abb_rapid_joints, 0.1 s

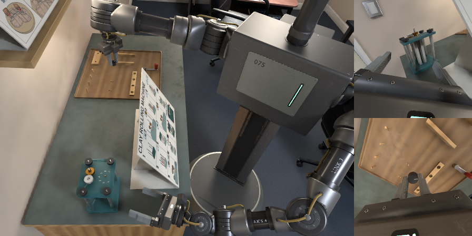R joints 106 52 98 92 69 9 42, 127 -749 134, 0 0 -100, -99 13 0, 26. L joints 57 4 -99 62 19 17 -144, 600 -183 120, 29 -96 0, -83 -25 -50, 110. Torso joints 779. Base. Camera 808 41 920, -56 -31 -77, -56 83 7
T_ROB_R: MoveAbsJ [105.9,52.0,98.1,92.0,68.8,8.7,42.2], vmax, fine, tool0;
T_ROB_R: g_MoveTo 25.7;
T_ROB_L: MoveAbsJ [57.3,4.3,-98.8,61.6,18.7,17.5,-144.2], vmax, fine, tool0;
T_ROB_L: g_MoveTo 110.0;
Set_torso [779.1];
Set_base [0.0,0.0,0.0];

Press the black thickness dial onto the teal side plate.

T_ROB_R: MoveAbsJ [105.8,45.9,98.8,99.0,68.2,7.5,31.7], vmax, fine, tool0;
T_ROB_R: g_MoveTo 0.6;
T_ROB_L: MoveAbsJ [57.0,4.1,-98.8,60.8,18.8,18.0,-144.3], vmax, fine, tool0;
Set_torso [782.8];
Set_base [-0.1,0.0,0.0];
